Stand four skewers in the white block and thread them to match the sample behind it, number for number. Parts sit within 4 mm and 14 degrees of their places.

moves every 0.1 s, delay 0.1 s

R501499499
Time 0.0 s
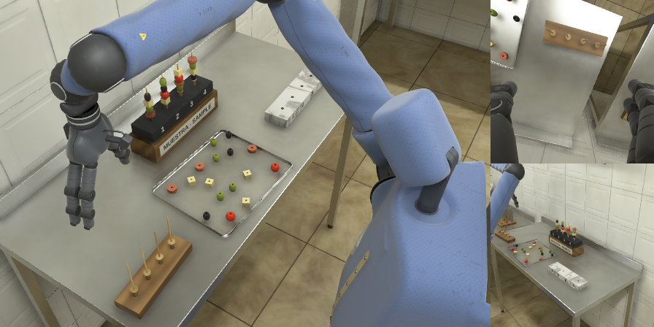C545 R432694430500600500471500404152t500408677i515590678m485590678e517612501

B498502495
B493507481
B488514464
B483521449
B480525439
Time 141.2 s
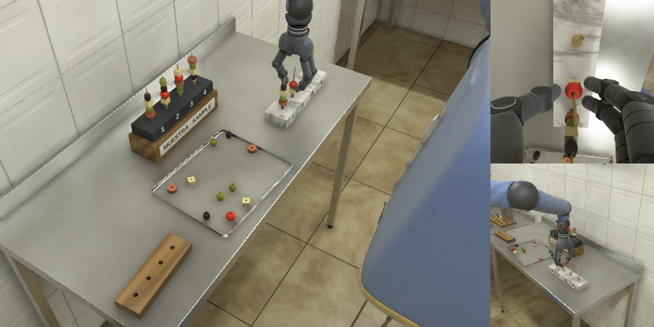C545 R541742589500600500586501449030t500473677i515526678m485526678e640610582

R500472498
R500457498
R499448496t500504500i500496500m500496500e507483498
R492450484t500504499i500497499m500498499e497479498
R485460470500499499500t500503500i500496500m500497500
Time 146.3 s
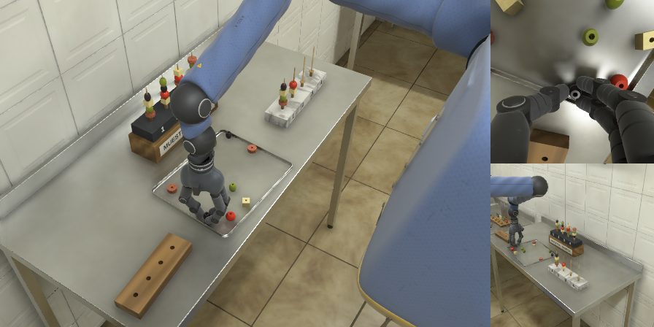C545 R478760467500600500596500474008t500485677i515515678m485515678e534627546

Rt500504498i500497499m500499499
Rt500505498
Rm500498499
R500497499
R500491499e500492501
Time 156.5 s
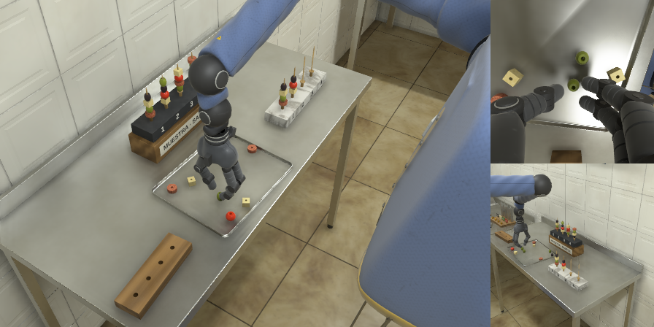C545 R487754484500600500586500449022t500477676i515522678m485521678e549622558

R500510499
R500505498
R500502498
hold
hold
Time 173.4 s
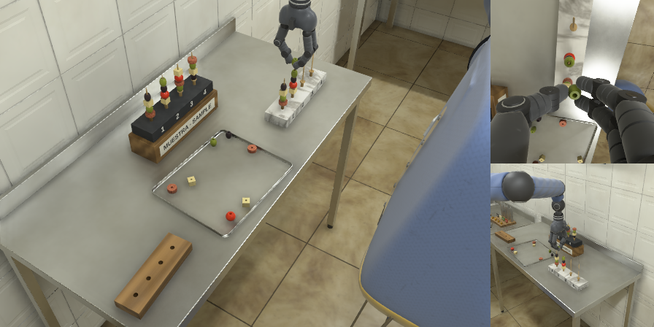C545 R541715583499600500589501454008t500484677i515515678m485514679e645600580

R522498541501503499500e516501498
R518500533501503500500
R513501523501502500500
R509501514501502500500
R504500506
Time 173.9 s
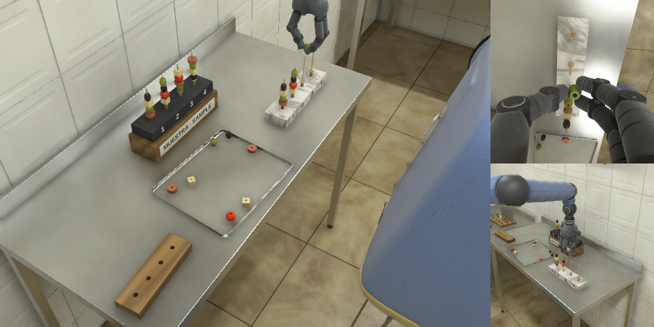C545 R551715602499600500587500450008t500484677i515515678m485514679e653602579

hold
hold
hold
hold
R498503501
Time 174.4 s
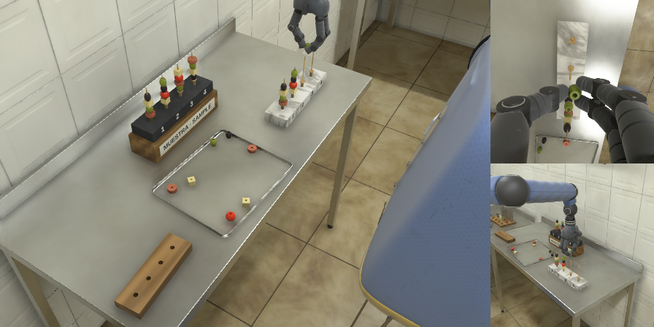C545 R551715603500600500586500449008t500484677i515515678m485514679e654602579

R497508503
R497511503
R499511501
R500509499
R501507498
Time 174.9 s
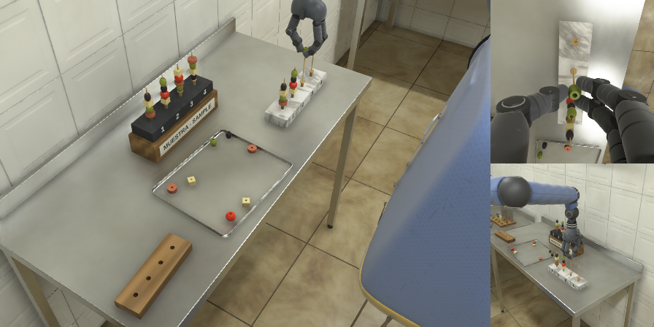C545 R550721604500600500586500449008t500484677i515515678m485514679e651603580

R501507498
R501510498
R500516498
R499522499e490507502
R500524499e489507502
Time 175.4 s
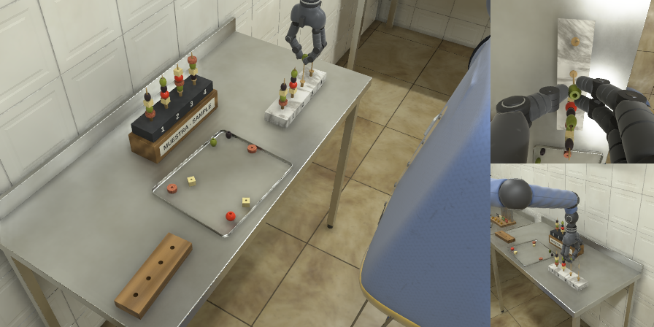C545 R550728604500600500586500449008t500484677i515515678m485514679e650606580

R500525498e490508502
R500525498
R500524498
R501521498
R500516499
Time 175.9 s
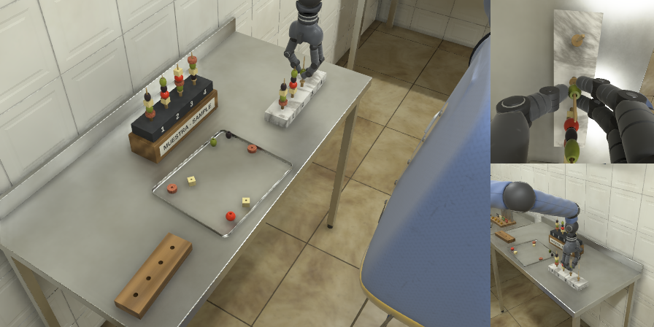C545 R550742604500600500586500449008t500484677i515515678m485514679e646609581

R500510499
R500505498t500503499i500498500
Rt500501500i500499500m500499500
Rt500499500i500501500m500501500
Rt500498500i500502500m500502500
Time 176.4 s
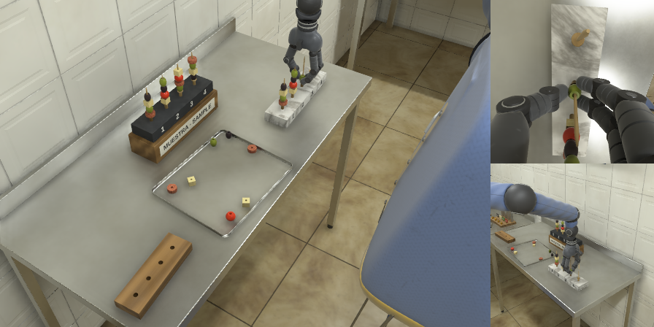C545 R550746604500600500586500449009t500483677i515515678m485514679e645612581

R501499499t500497500i500504500m500504500
Rt500496500i500505500m500505500
Rt500493500i500508500m500509500
Ri500506499m500506499
Ri500503500
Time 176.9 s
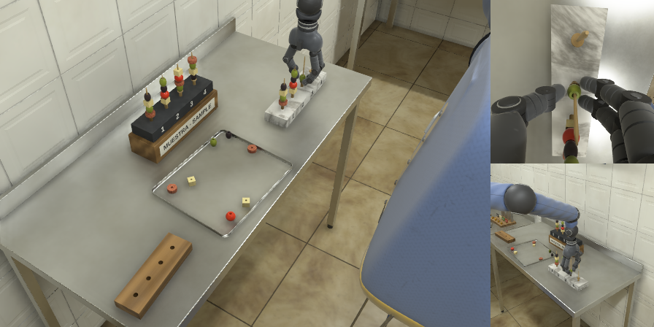C545 R550746604500600500586500449022t500477677i515522678m485522679e645612581

Ri500501500
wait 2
R500486499
R500472499
R500457498
R500449496
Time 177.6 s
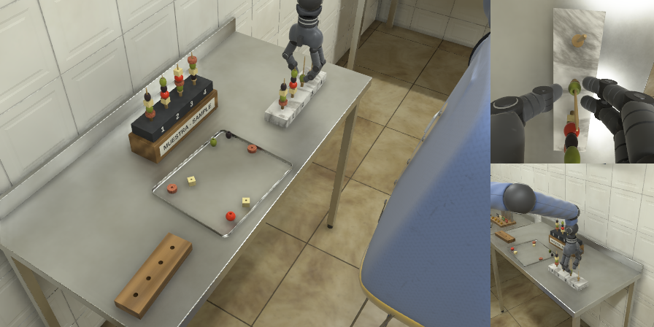C545 R550741605499600500586501449026t500475677i515524678m485524678e647610581

R495444494e503480498
R491447489t500498500i500502500m500502500e496481499
R481457478e485486501
R472470466e478488502
R465483459500499499500
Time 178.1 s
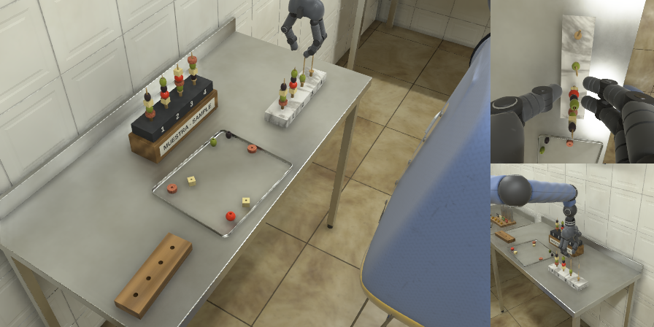C545 R546716600499600501586501449029t500473677i515525678m485525678e650602580

R463492457e462487502
R463500457499499499500e458483501
R464505458e459490501
R465508457499499500500e461499501
R466511457e460503500
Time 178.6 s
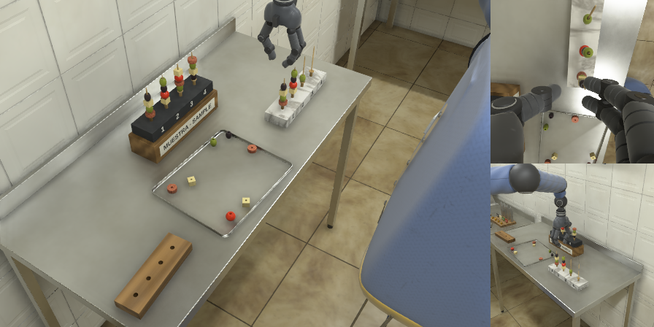C545 R527713579500600501587500450030t500473677i515525678m485526678e630594581

R465512458500499501500e460506499
R465512459500499501500e457506497
R465514458
R465515458500499500500
R466516459500498500500
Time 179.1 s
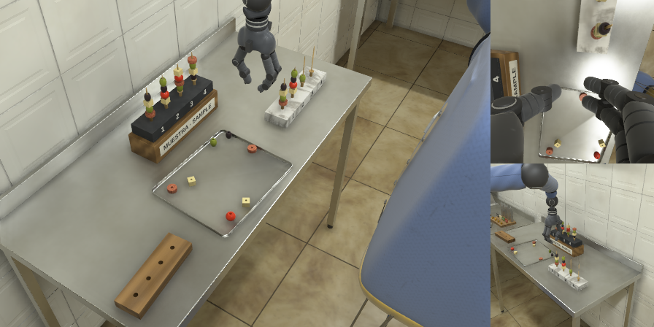C545 R509721557500600501587500451030t500473677i515525678m485526678e607596579

R465515459e455510491
R466516459e455509489
R466516459500499501500e456511488
R466517459e457514487
R466516459500499501500e457515485
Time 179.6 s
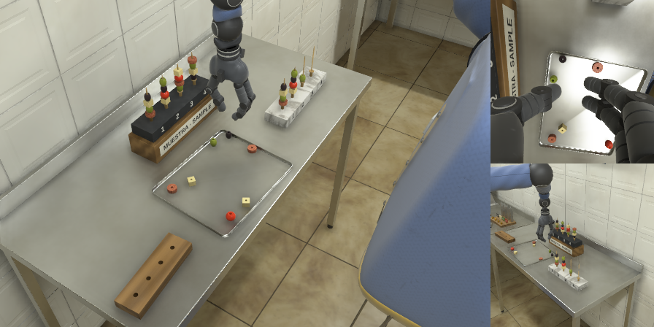C545 R491730536501600501588500453030t500473677i515525678m485526678e582600573

R465517459e455516482
R465516460500499501500e456515480
R466517459
R466516459500499501500
R466516459
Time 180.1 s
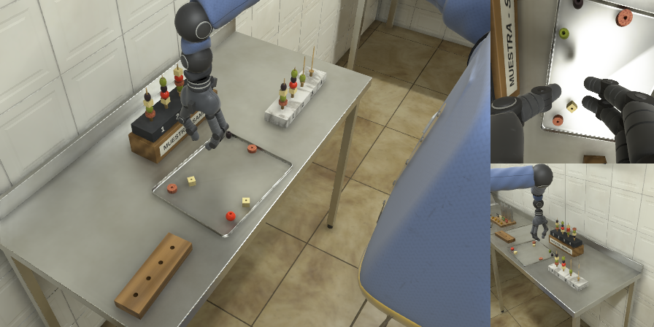C545 R473739515500600500589500455030t500473677i515525678m485526678e558607563

R467516460500499501500e460515473
R470515463
R474512469500499501500
R481508477
R488505484500499500500
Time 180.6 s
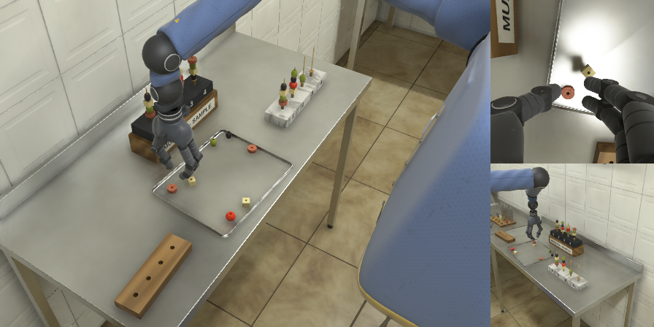C545 R456748496500600500590500456030t500473677i515525678m485526678e538615549

R495501492
R499499497
hold
hold
R499506499
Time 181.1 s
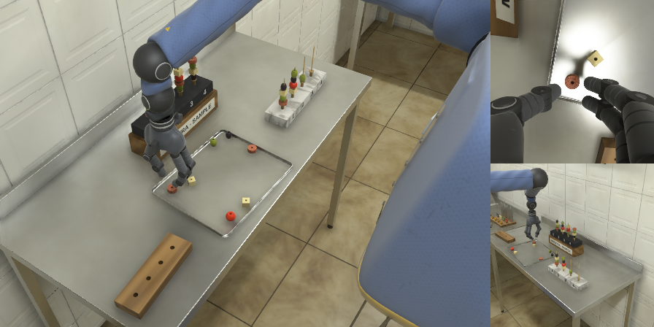C545 R453750492500600500590500457030t500473677i515525678m485526678e534617546

R498514499
R499518499
R499516499
R500513498
R501510498
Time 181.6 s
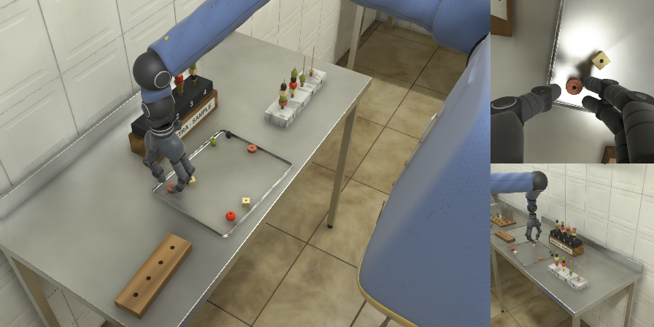C545 R452757492501600500590499457030t500473677i515525678m485526678e533621545

R501506499
hold
R500500499
Rt500506500i500495500m500495500
hold
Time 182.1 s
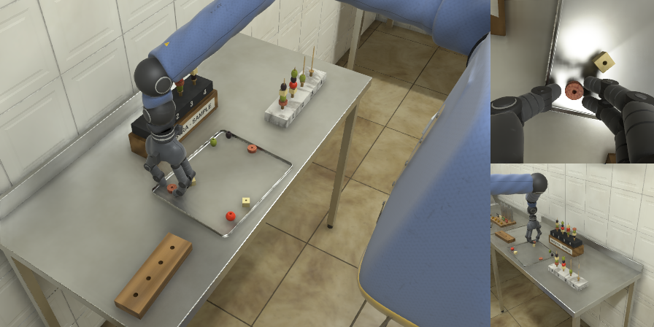C545 R452760492500600500590500457030t500473677i515525678m485526678e533624544

Rt500506500i500495500m500495500
Rt500506500i500495500m500495500
Rt500506500i500495500m500495500
Rt500501500i500495500m500498500
Rt500504498i500498499m500498499
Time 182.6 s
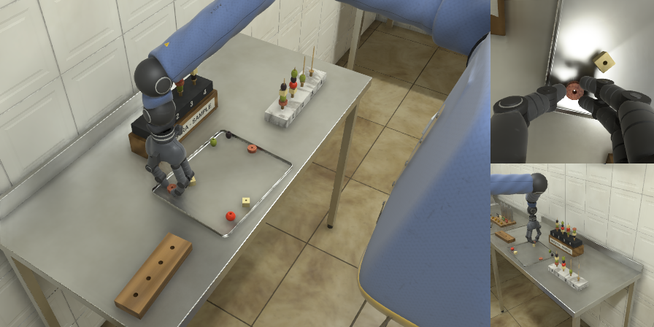C545 R452760492500600500590500457017t500480678i515519679m485520679e533624544

Rt500506497i500497498m500496498
hold
Ri500496499m500495499
hold
hold
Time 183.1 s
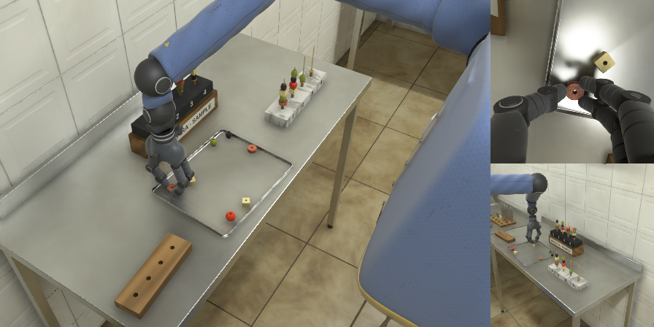C545 R452760492500600500590500457015t500481677i515519678m485520678e533624544

R500491498
R501482499
R505473504e508481507
R512469511
R521468521500501500500
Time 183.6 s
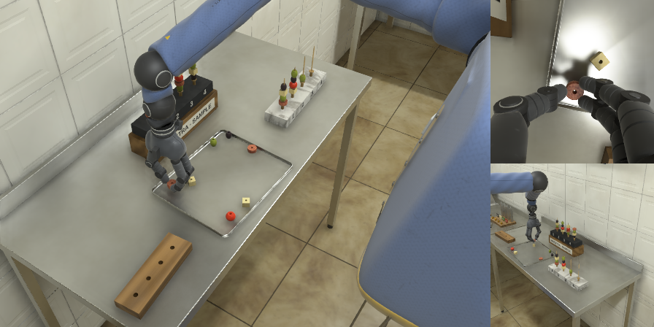C545 R453754493500600500590500457015t500481677i515519678m485519679e534619546

R528471530
R532475535
R533477536500501499500
R534480535e539485524
R533481535e539486522
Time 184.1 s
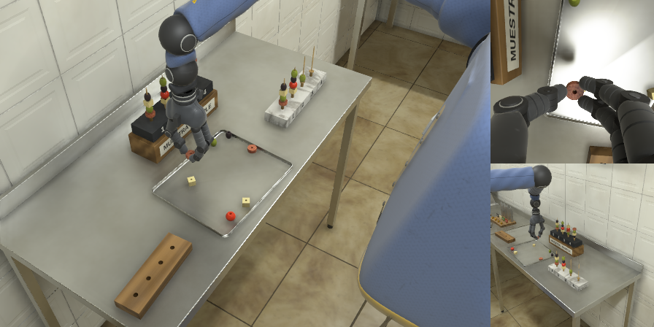C545 R467740509499600500590501456015t500481677i515519678m485519679e552609559

R534482536500501500500e543488522
R535483537e544488520
R535482537500501499500e545490519
R534482537500501499500e543492516
R534483537e545491515
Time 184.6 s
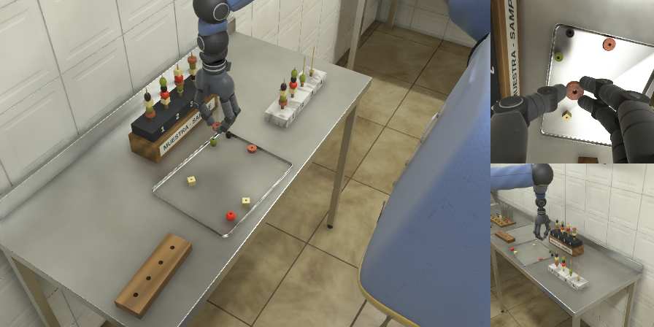C545 R485731529499600500589501454015t500481677i515519678m485519679e575602571

R534485536
R535484537500501499500
R536486537
R535487538e543495508
R535488538501501500500e542496506
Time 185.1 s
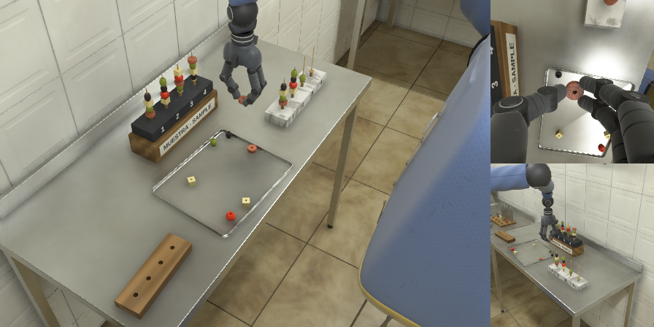C545 R503723549500600500588500453015t500481677i515519678m485519679e600598578

R535489538e543498505
R536490537500501499500e542501504
R536490538500501499500e541502503
R535491539e538501501
R535493538501501500500e537502500
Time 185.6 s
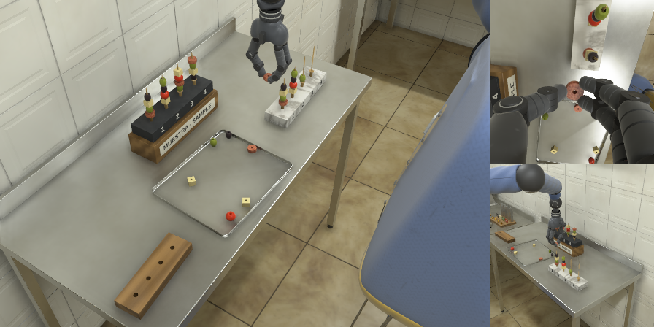C545 R522718571500600500588500452015t500481677i515519679m485519679e623596581

R536494538e536504499
R536494539
R536496537501501499500
R531496533
R526497527500501500500
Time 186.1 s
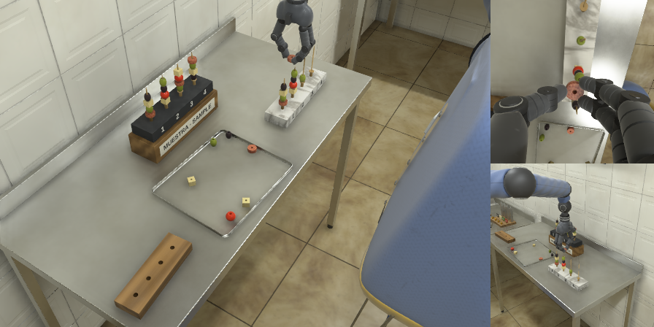C545 R540716592500600500587500451015t500481677i515519679m485519679e643598580

R519497520500501500500e514501498
R513498512
R505497505
R501498500
hold
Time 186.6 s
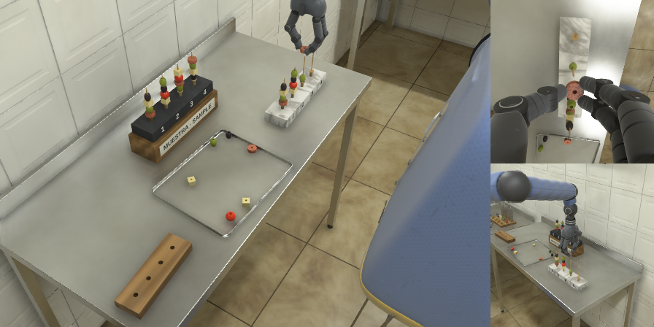C545 R549716602499600499586500450015t500481677i515519679m485519679e651599579

hold
hold
R502503502
R504507506
R504510505
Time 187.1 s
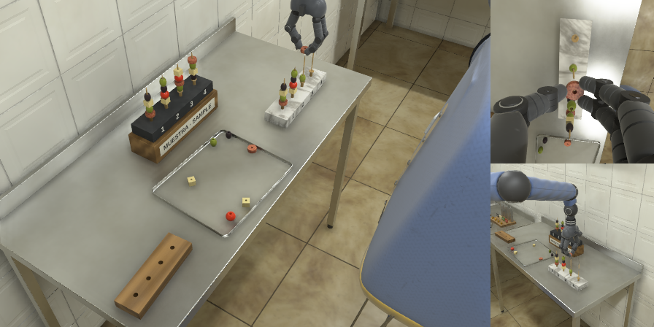C545 R550717603500600500586500450015t500481677i515519679m485519679e651599579

R502510502t500505499i500495498m500494498
R501509500501500500500
R500507499
R500507498
R500510498
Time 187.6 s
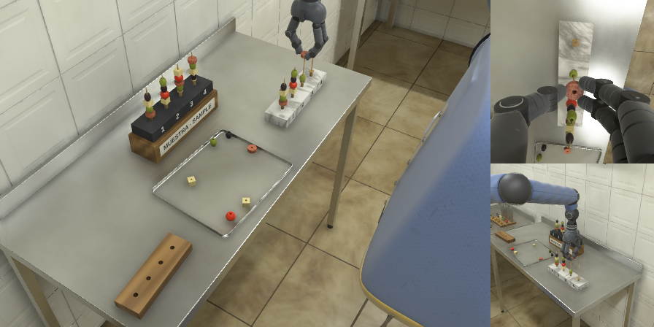C545 R550723605500600500586500450015t500481677i515518678m485519678e650601580

R500516498
R500521499
R500523499
R500523498e491509502
R501520498e493506501
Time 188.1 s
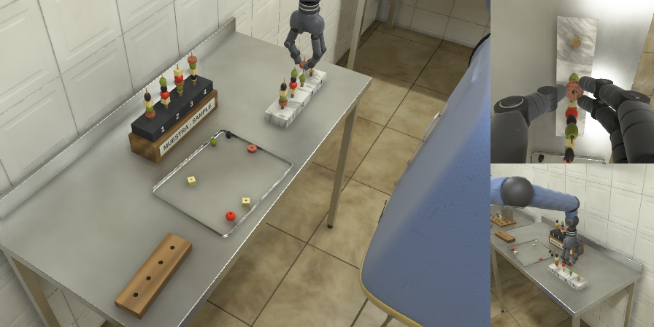C545 R550733605500600500586500450015t500481677i515518678m485519678e648605580

R501517498
R501510498
R500504499t500504498i500497499m500497498
Rt500501500i500499500m500499500
Rt500499500i500501500m500501500
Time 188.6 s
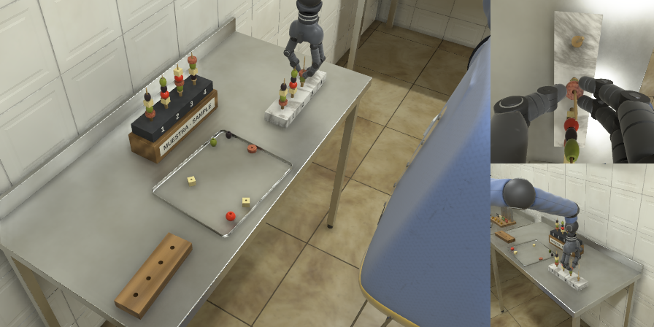C545 R550740605500600500586500450015t500481677i515518678m485519678e646607581

R500498498t500498500i500502500m500502500
Rt500497500i500504500m500503500
Rt500496500i500505500m500505500
Rt500493500i500507500m500506500
Rt500495499i500504500m500504500
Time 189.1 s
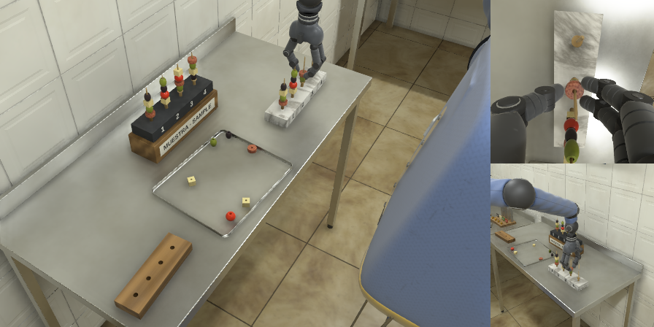C545 R550740604500600500586500450024t500476678i515523678m485523678e646607581

hold
Rt500500499
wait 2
R500486498
R500472498
R500457498
